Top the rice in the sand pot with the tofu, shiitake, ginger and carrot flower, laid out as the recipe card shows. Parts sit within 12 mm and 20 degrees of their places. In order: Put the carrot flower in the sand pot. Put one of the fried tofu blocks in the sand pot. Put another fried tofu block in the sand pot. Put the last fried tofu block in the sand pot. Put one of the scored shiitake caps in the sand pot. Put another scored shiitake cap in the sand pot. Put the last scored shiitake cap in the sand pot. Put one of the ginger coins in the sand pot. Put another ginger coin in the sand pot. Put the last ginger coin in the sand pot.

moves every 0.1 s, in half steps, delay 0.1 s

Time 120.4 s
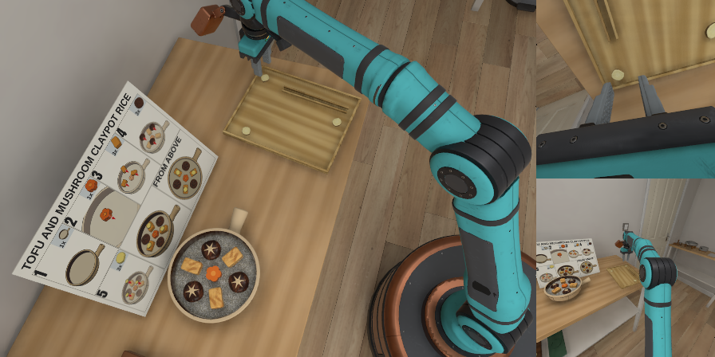C566 R481707421500600498451498413037

R500560516
R499554504502500499503
R499544498
R499532496502500501496
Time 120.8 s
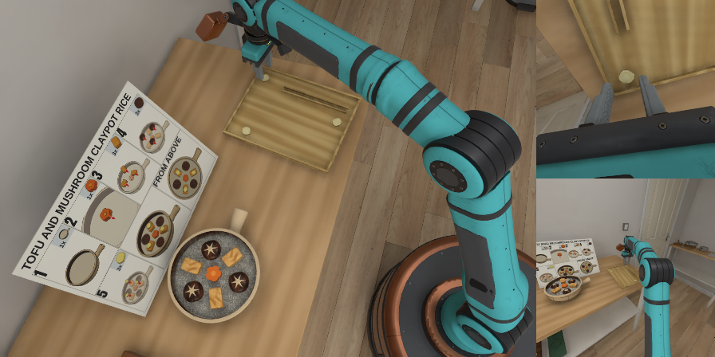C566 R481717424500600499451499413040

R499524496501500502497
R499516496
R499510498500500500500
hold
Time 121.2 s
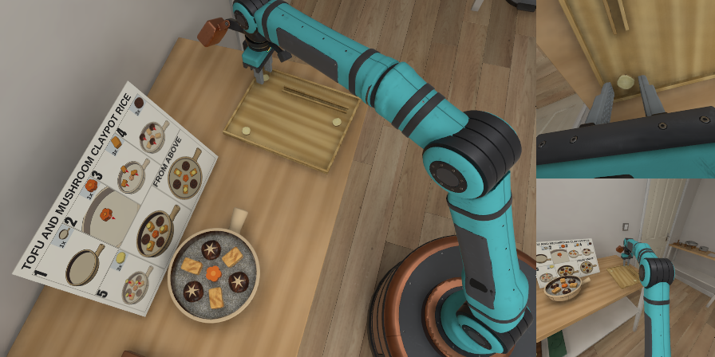C566 R480721424499600499451499413037

hold
hold
R501496498500500500503
hold
R501496498500500500497
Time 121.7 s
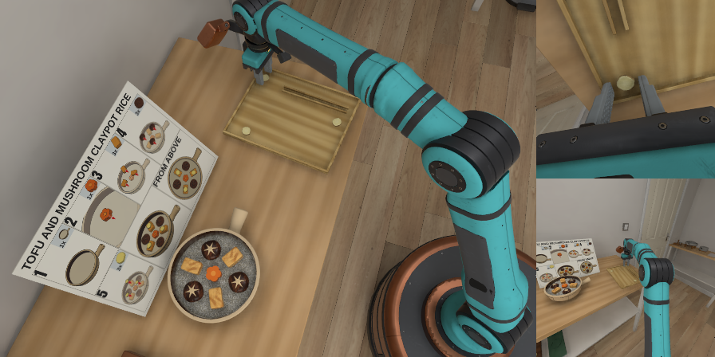C566 R480722424500600499451499413039

hold
R501496498500500500497
hold
hold
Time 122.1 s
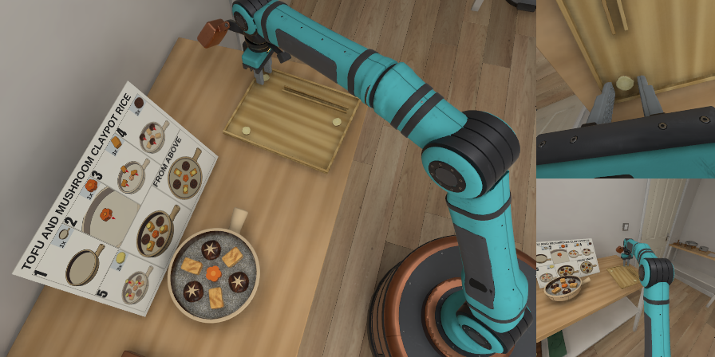C566 R480722424500600499451499413034

hold
hold
R501496496
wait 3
R503500497
hold
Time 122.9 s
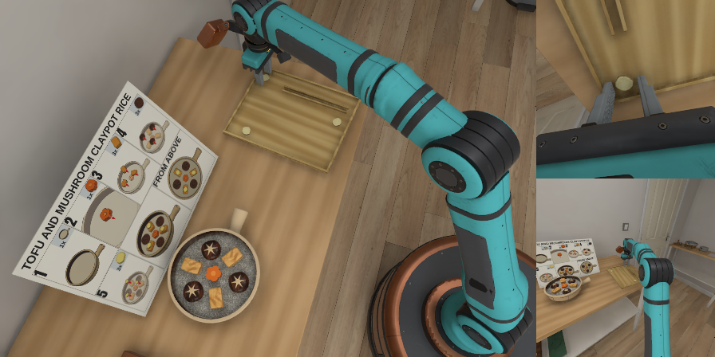C566 R480722424500600499451499413034

R506502498
R504502499
R504502499
R502502499
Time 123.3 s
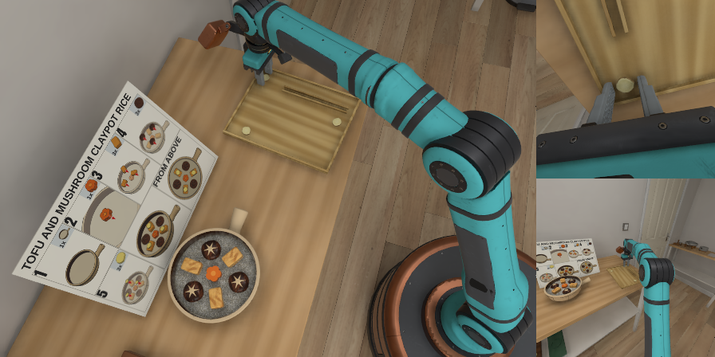C566 R480723424500600499451499413034

R501502498
hold
R499502498
hold
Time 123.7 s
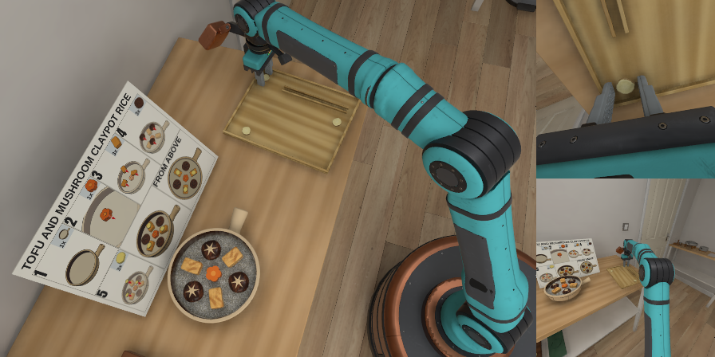C566 R481724424500600499451499413034

R499502498
R499496498
hold
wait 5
R501496498500500500497
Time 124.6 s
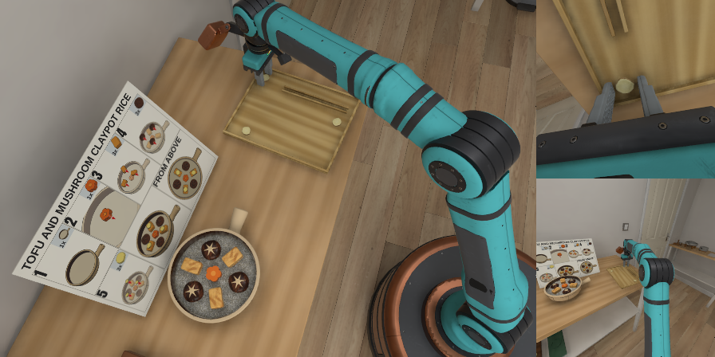C566 R480724424500600499451499413034

hold
R501496498500500500497
hold
R501496498502500501497
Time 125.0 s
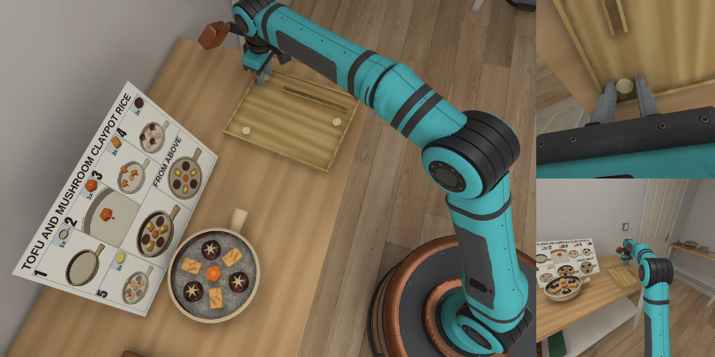C566 R480723424500600499451499413028

hold
R501496498500500500497
R501496498500500500500
hold
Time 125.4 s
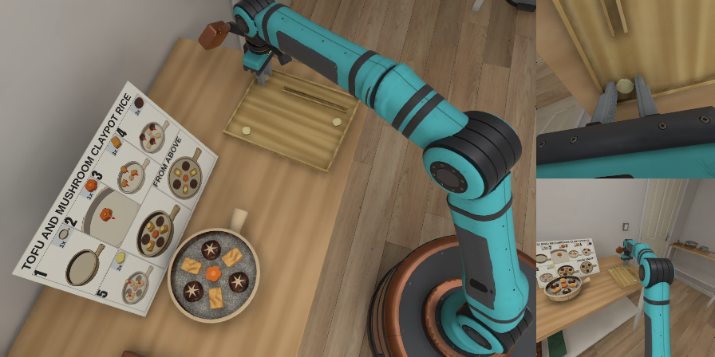C566 R480723424499600499451499413026

hold
hold
R501494498
R501490498
R501484498
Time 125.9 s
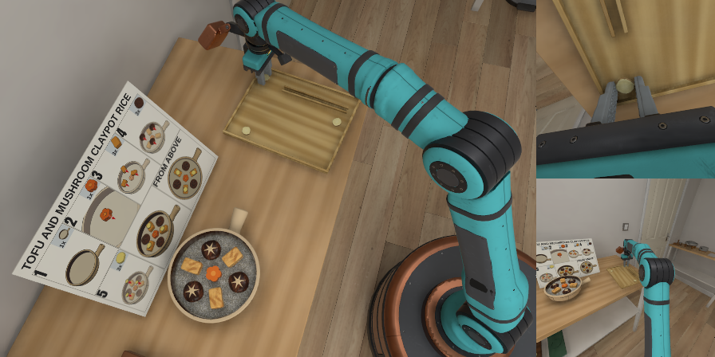C566 R480723424500600499451499413026

R501478498
R502470499
R502460499
R501450498
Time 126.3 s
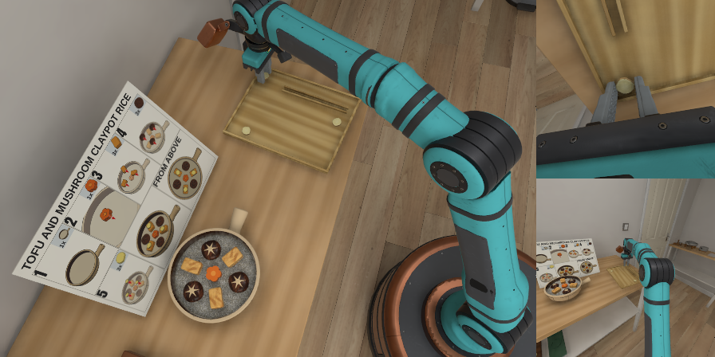C566 R480721424499600499451499413026

R503438495
R503430481
R502426462500504500500
R501434427500510500500
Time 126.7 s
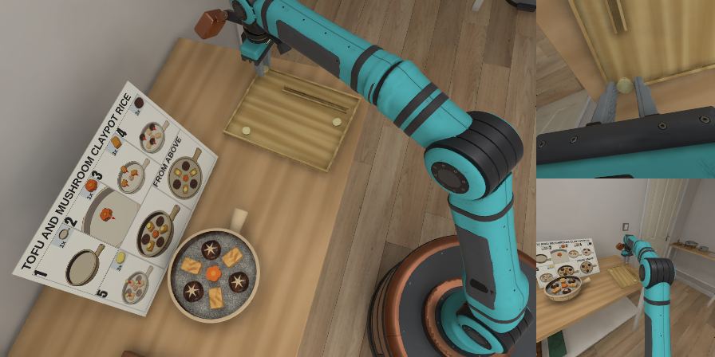C566 R480712423499600499451499413026

R498446397500516500500
R498464372500518500500
R497476362500520500500
R498484357500520500500
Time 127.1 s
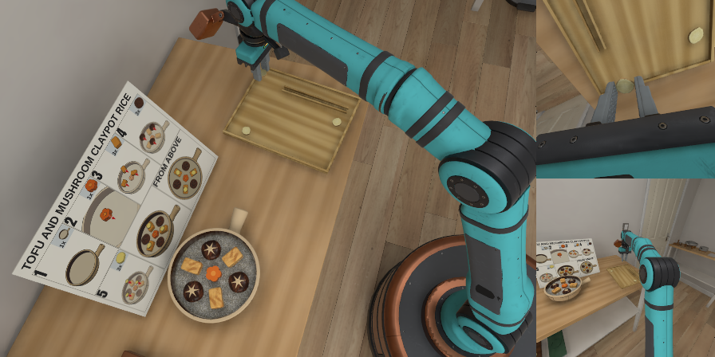C566 R480703410499600499445499416026

R500484357500520500500
R498484359500520500500
R498486359500520500500
R500488359500520500500
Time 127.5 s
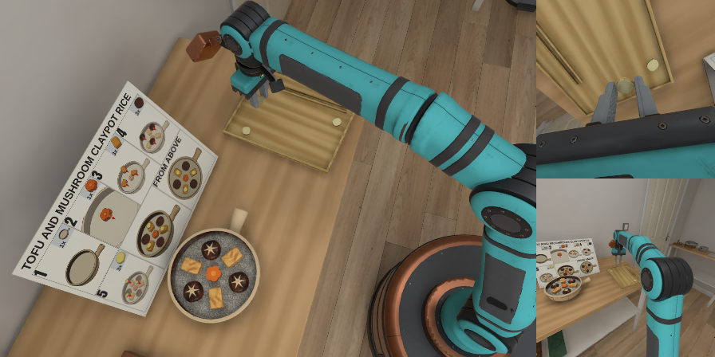C566 R479701387500600500436500423026

R502490358500520500500
R500490359498520501500
R495490362498518501500
R489488364498516501500
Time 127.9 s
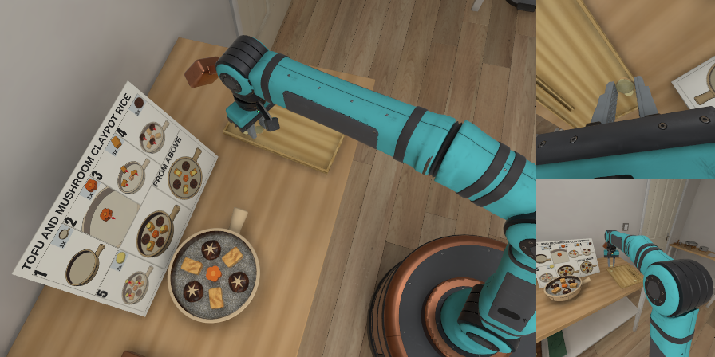C566 R479700365500600500428500431026

R483488364500512500500
R477484359500510500500
R471486359500508500500
R469486359498508501500
